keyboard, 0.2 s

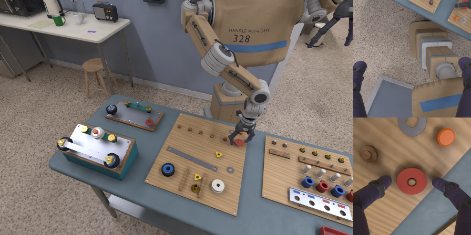R 311 748 575, 0 100 0, 98 0 20, 57, tips 0 -37 146, 0 37 147. L 576 312 702, 0 100 0, -99 0 -11, 126, tips 0 75 146, 0 -74 147. Base. Camera 1653, 0 71 70, 100 0 0

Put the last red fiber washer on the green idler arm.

R> x9 thumb 0 5 0 index 0 -5 0
